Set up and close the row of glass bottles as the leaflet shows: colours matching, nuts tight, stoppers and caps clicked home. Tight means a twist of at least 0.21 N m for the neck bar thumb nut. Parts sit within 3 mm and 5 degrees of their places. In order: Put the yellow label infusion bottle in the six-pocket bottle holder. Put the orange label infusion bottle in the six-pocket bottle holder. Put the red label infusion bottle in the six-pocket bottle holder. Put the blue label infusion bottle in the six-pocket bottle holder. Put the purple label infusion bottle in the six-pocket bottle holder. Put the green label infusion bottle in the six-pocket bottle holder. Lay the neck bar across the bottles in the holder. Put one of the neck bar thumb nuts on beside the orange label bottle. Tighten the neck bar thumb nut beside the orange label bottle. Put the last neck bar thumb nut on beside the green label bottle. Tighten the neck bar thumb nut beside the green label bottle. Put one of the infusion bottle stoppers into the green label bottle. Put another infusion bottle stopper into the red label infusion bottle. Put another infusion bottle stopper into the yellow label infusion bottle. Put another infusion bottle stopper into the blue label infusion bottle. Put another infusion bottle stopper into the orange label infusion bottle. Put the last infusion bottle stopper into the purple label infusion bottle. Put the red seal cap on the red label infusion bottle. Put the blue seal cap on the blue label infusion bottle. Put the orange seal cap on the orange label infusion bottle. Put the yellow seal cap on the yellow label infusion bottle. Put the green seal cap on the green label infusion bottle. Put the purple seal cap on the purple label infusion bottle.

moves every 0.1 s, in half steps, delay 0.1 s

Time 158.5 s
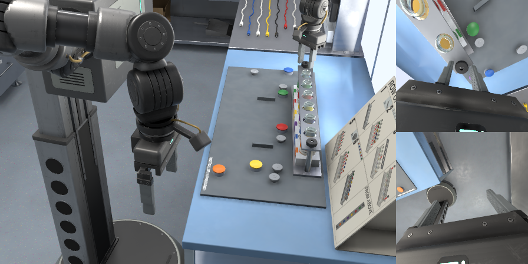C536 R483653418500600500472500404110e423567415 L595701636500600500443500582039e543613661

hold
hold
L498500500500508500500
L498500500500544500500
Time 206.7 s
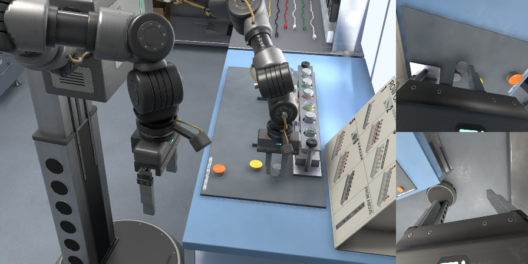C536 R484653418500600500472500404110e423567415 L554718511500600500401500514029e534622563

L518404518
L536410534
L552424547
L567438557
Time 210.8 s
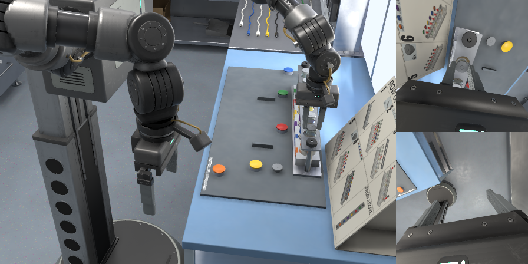C536 R484653418500600500472500404110e423567415 L581698534500600500401500514029e543607580

hold
L500500500500500500515
L500500500500500500513
hold
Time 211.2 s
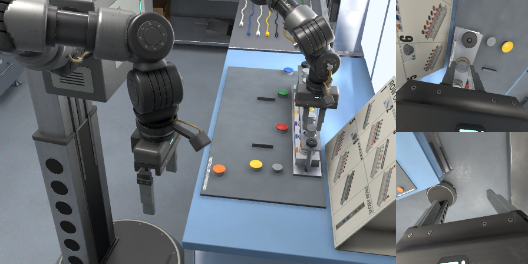C536 R483653418500600500472500404110e423567415 L581699534500600500401500514031e543608580

hold
L498498500
L498488500
L496474498
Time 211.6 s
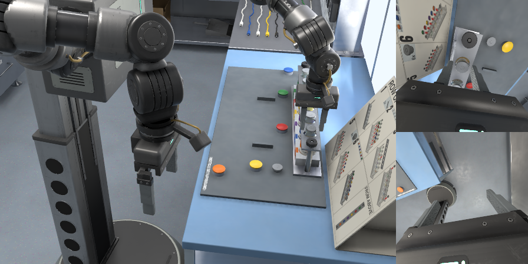C536 R483653418500600500472500404110e423567415 L581699534500600500401500514042e543608580

L474464487
L449464474
L425486462
L412514454
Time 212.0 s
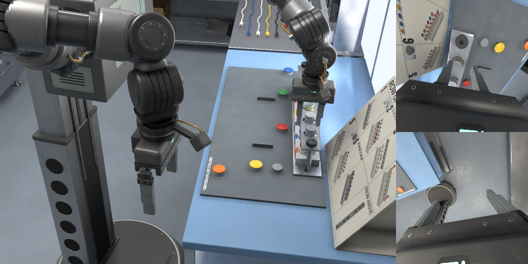C536 R484653418500600500472500404110e423567415 L576692531500600500401500514042e543602581

L418544455
L438568465
L464588480
L489592495
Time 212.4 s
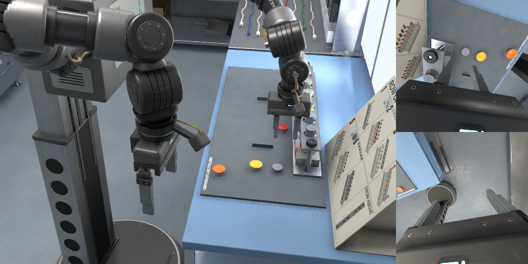C536 R483653417500600500472500404110e423567415 L559700522500600500401500514042e541607576

L498580500
L500560502
L500536500
L500518500
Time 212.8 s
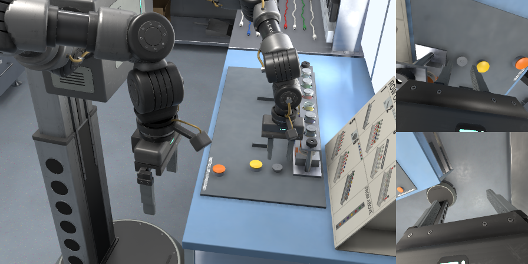C536 R484653418500600500472500404110e423567415 L557716521500600500401500514042e541619573

L500508500
L500504502
hold
hold
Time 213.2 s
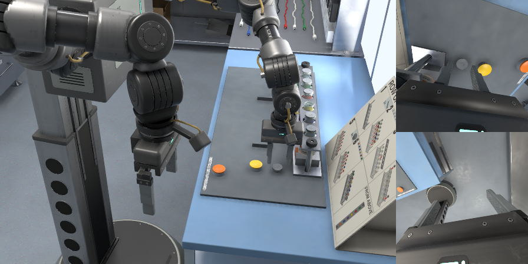C536 R483653418500600500472500404110e423567415 L558720521500600500401500514042e540621573

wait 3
L500500500
hold
hold
L498508500
L498518500
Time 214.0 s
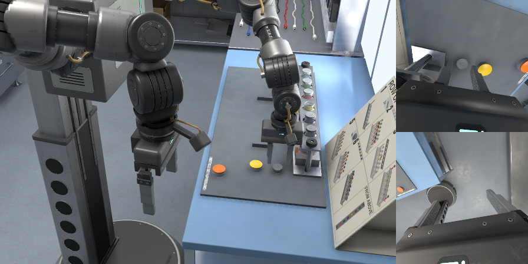C536 R483653418500600500472500404110e423567415 L558720521500600500401500514042e540621573

L500522502
L500518502
L500512502
hold
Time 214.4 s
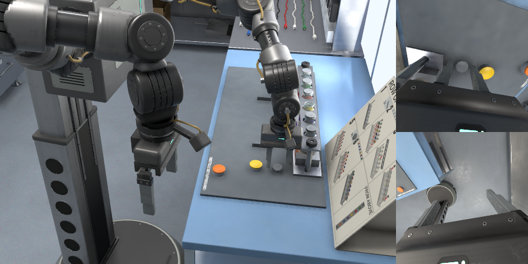C536 R483653418500600500472500404110e423567415 L557724521500600500401500514042e540624572

hold
hold
L500500500500500500478
hold
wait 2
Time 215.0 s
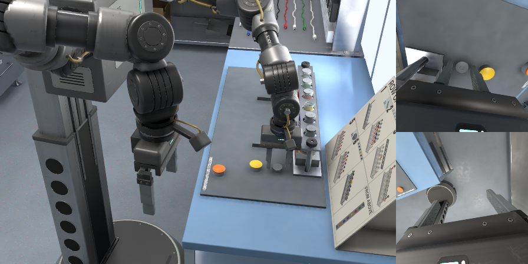C536 R483653418500600500472500404110e423567415 L557724521500600500401500514038e540624572

hold
hold
L500492500
L500482500
L500464502
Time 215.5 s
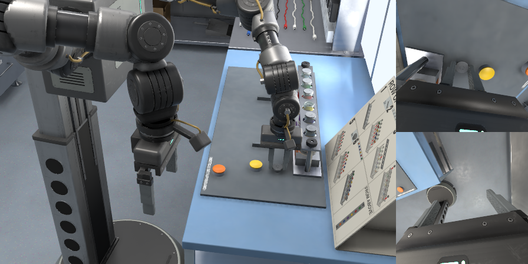C536 R483653418500600500472500404110e423567415 L557724522500600500401500514029e540624572

L500440502
L502420504
L505406509
L515406526
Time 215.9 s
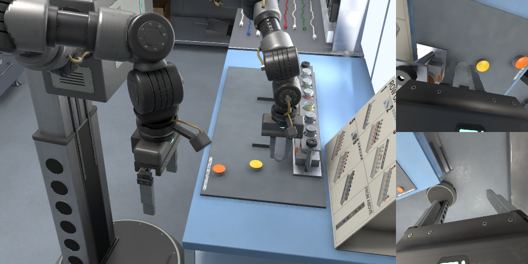C536 R484653418500600500472500404110e423567415 L558712522500600500401500514029e541615575

L527416547
L537432564
L545446575
L550456583
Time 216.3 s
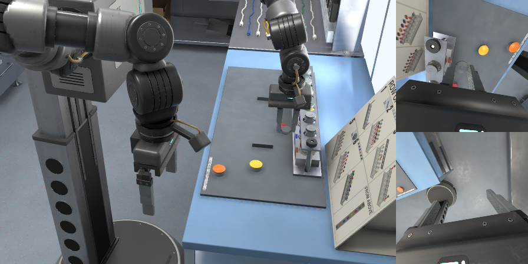C536 R483653417500600500472500404110e423567414 L563694530500600500401500514029e545602585

L550466585
L550476587
L553484591
L552494589
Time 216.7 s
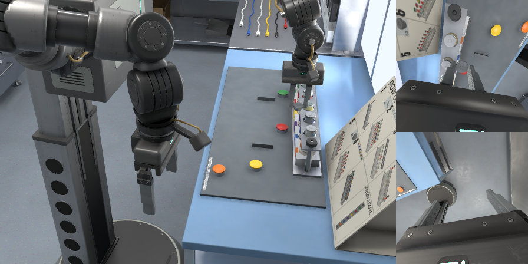C536 R483653418500600500472500404110e423567414 L573687548500600500401500514029e548596601

L552506585
L542518570
L527528545
L513530523
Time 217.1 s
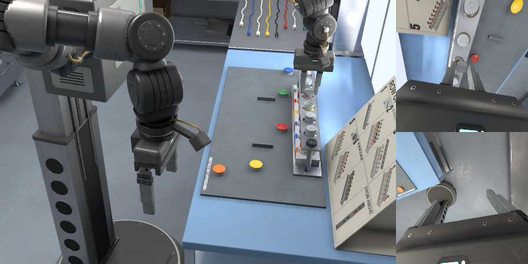C536 R483653418500600500472500404110e423567414 L583687564500600500401500514029e550596613

L505522508
L500512502
L500506500
hold
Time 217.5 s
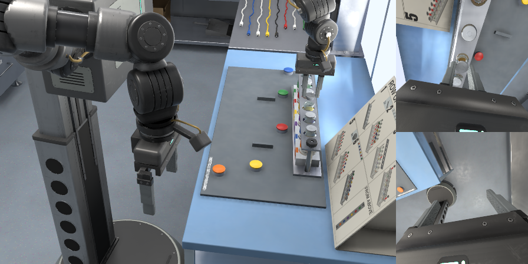C536 R484653418500600500472500404110e423567415 L586692569500600500401500514029e551599614

hold
hold
L500508498
L500516498
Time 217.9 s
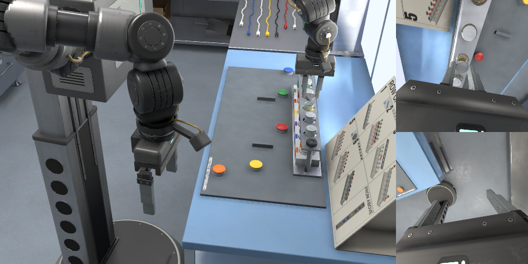C536 R484653418500600500472500404110e423567415 L586693569500600500401500514029e551599614

L500518500
L500514500
L498510500
L498510500
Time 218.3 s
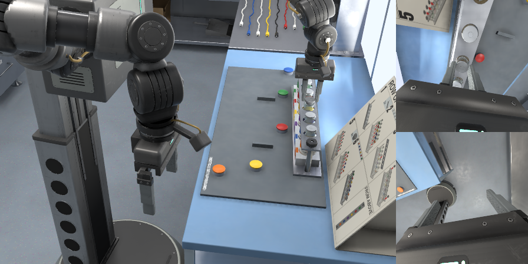C536 R484653418500600500472500404110e423567415 L586696569500600500401500514029e551602613

L500510500
L500512500
L500514500
L500514500
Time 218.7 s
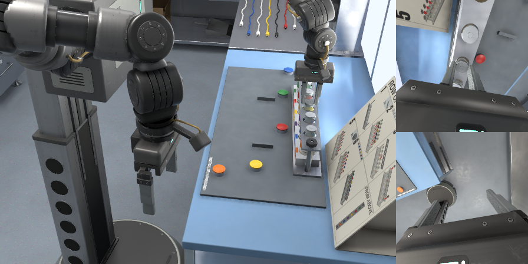C536 R483653418500600500472500404110e423567415 L586699568500600500401500514029e551603613

L500512500
L500510500
L500504500
L500498500
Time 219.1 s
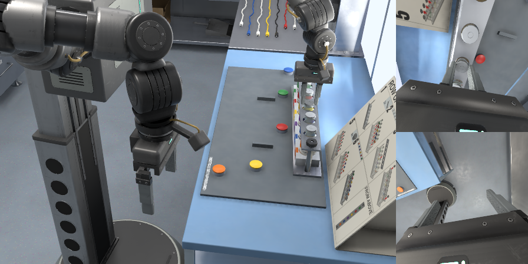C536 R483653418500600500472500404110e423567414 L586699568500600500401500514029e551604613

L500494500
L500492500
hold
hold
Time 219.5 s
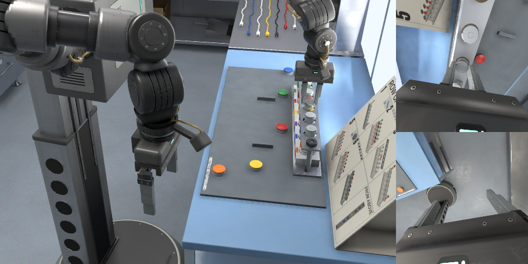C536 R484653418500600500472500404110e423567415 L586698568500600500401500514029e551603613

hold
hold
L500502500
L500506500
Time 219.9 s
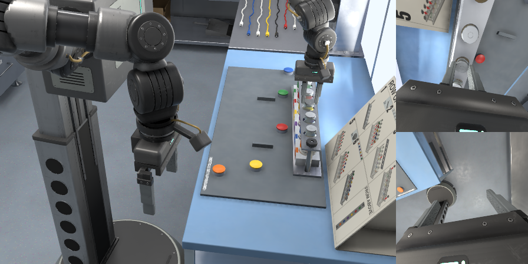C536 R484653418500600500472500404110e423567415 L586698568500600500401500514029e551603613

hold
hold
hold
L500500502500500500520
hold
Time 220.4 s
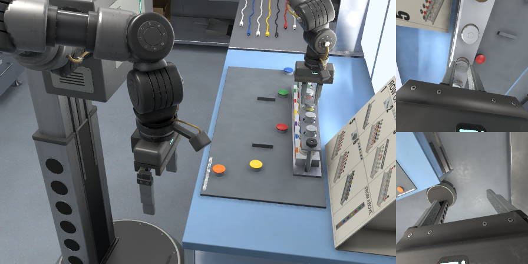C536 R483653418500600500472500404110e423567415 L586699568500600500401500514029e551604613

hold
hold
hold
hold
L500494500
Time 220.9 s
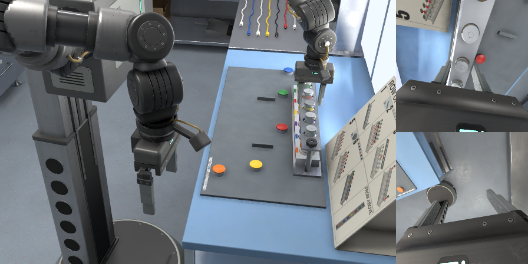C536 R483653418500600500472500404110e423567415 L586699569500600500401500514049e551604613

L498482500
L496474500500494500500
L494472501500484500500
L494478501500476500500
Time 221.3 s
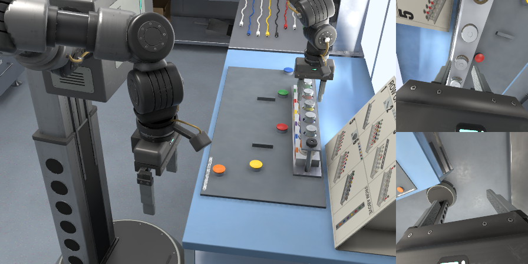C536 R484653418500600500472500404110e423567415 L585695569500600500401500511049e551602614

L492486503500474500500
L492492503500474500500
L490494503500474500500
L490494501500472500500
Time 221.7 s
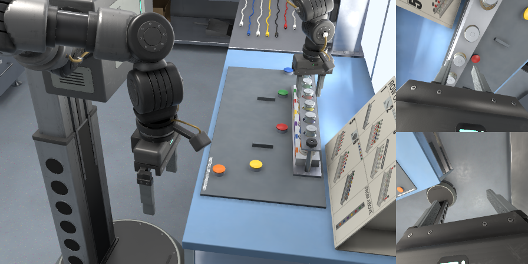C536 R483653418500600500472500404110e423567415 L584692569500600500400500492049e551600616

L490496501500472500500
L490498501500470500500
L488498503500468500500
L488498503500466500500
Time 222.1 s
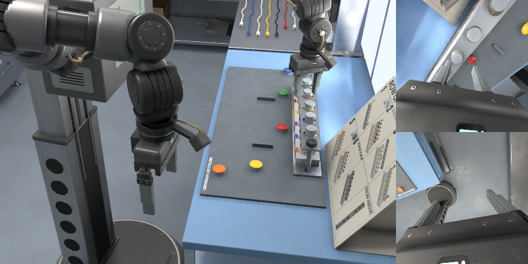C536 R483653418500600500472500404110e423567415 L582691569500600500404500473049e551601618

L488498503500464500500
L488500503500464500500
L488500501500464500500e499496508
L488502503500462500500e498490504
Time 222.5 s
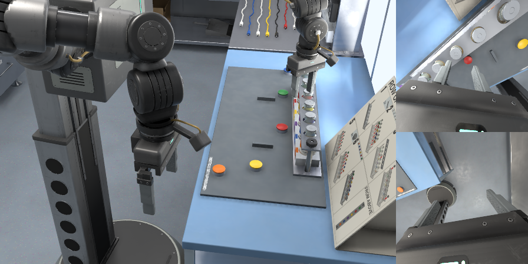C536 R483653418500600500472500404110e423567415 L579691570500600500415500447049e551602620

L488502503500462500500e499492506
L486504504500462500500e499498510
L486504504500462500500
L488504503500464500500
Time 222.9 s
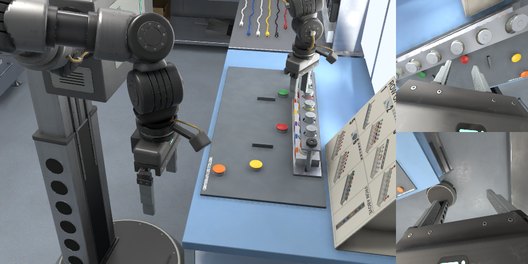C536 R483653418500600500472500404110e423567414 L576692570501600500434500425049e551601621

L488506501500464500500
L486506502500462500500e499494506
L486506504498462500500e498492504
L486506504500462500500
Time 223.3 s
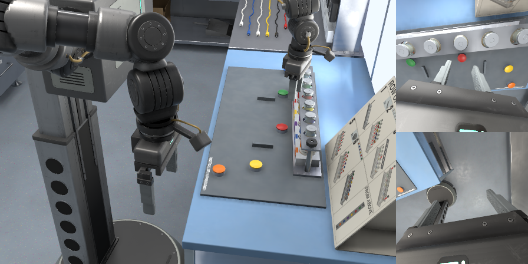C536 R484653418500600500472500404110e423567415 L574693571501600500457500410049e551602623

L488508503500462502500
L488510503500462502500
L488512503500462500500
L486514504500462500500
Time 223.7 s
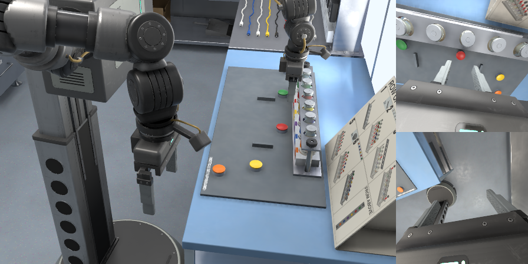C536 R483653418500600500472500404110e423567415 L571695571500600500484500401049e551603624

L486514502500464500500e501508508
L488520501500464500500e500506504
L488532501500464500500e502516504
L490554501500472500500
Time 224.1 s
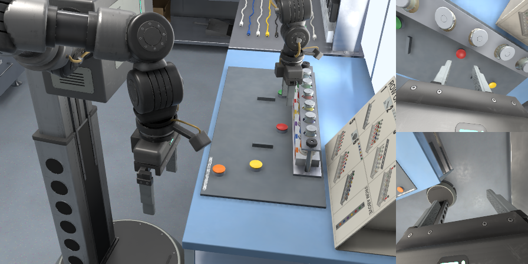C536 R483653418500600500472500404110e423567415 L569698572500600500508500400049e552605625

L496578502
L500584502
L500566500
L500544500
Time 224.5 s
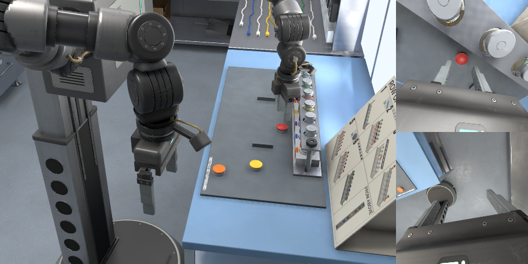C536 R484653418500600500472500404110e423567414 L568714572500600500521500402049e553615624

L498524500
L500512500
L500506500
hold
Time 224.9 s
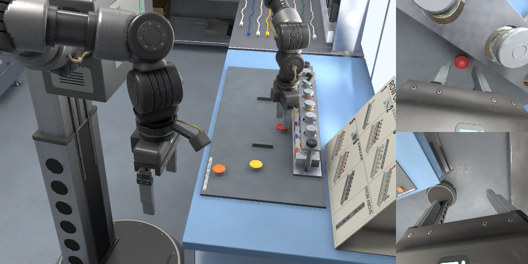C536 R483653418500600500472500404110e423567414 L568719572500600500520500402049e553620623

hold
hold
hold
L500512502
L500524502
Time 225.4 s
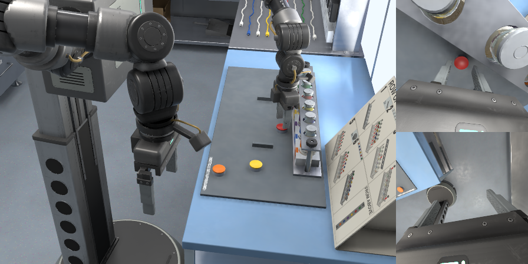C536 R483653418500600500472500404110e423567414 L568720572500600500520500402049e553620623

L500530502
L500526502
L500516502
L500506500
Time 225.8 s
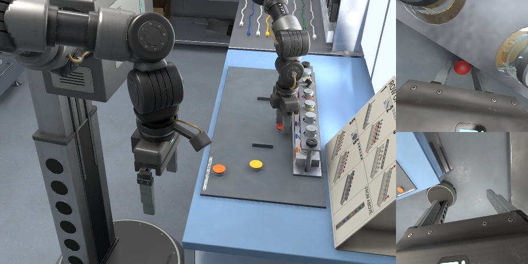C536 R484653418500600500472500404110e423567414 L568725573500600500520500402049e552624622

hold
hold
L500500500500500500478
hold
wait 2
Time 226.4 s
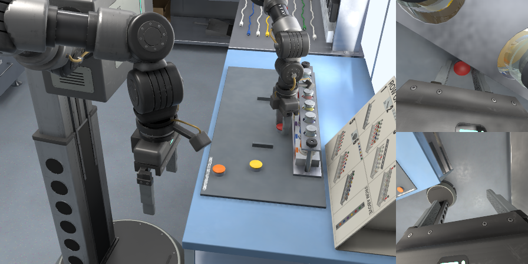C536 R483653418500600500472500404110e423567414 L568726573500600500520500402042e552625622

hold
hold
L500496500
L500486500
L500472500
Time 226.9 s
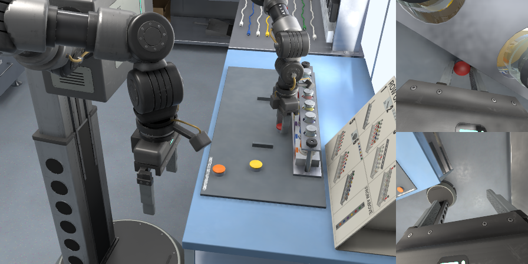C536 R484653418500600500472500404110e423567414 L568725573500600500520500402036e552625622

L498446500
Re500500500 L498420502500498500500e501442512
L502402504500496500500
L505396508500492500500
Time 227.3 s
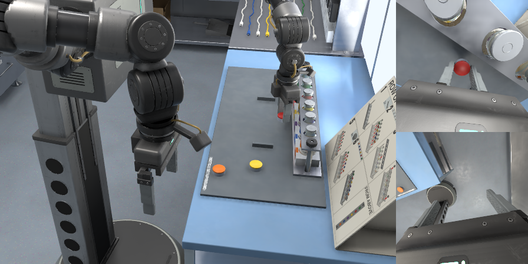C536 R484653418500600500472500404110e423567414 L568712573501600500521500402036e553617624

L512414517500480502500
L521434530500468502500e492452521
L526456535500462502500e491452523
L524468536500462500500
